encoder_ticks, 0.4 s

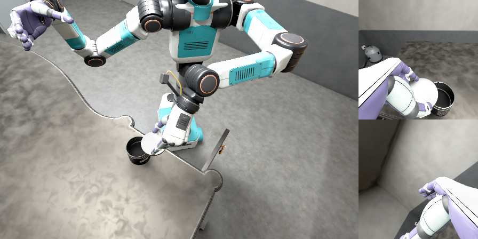R joints -14 48 83 128 92 -61 80, 309 -474 1359, 75 66 7, 64 -75 13, 93, tips 15 -10 122, 21 103 119, 4 105 123, -13 105 119, -28 101 98. L joints 101 4 -90 82 -109 52 -93, 539 -253 1129, -14 -52 -84, -97 22 3, 29, tips 16 -14 123, 15 -83 123, 7 -32 71, -8 -28 64, -17 -31 56. Torso joints 430. Camera 796 -270 1630, -53 17 -83, 21 98 7
1885,2594,2995,3506,3097,1359,2963,93,15,-10,122,21,103,119,4,105,123,-13,105,119,-28,101,98,3193,2089,1021,2984,810,2639,984,29,16,-14,123,15,-83,123,7,-32,71,-8,-28,64,-17,-31,56,430

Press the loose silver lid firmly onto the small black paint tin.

1884,2594,2995,3506,3096,1360,2964,93,15,-10,122,21,103,119,4,105,123,-13,105,119,-28,101,98,3159,2046,1027,2955,782,2598,1032,14,19,-51,111,19,-46,116,7,-32,71,-8,-28,64,-17,-31,57,430
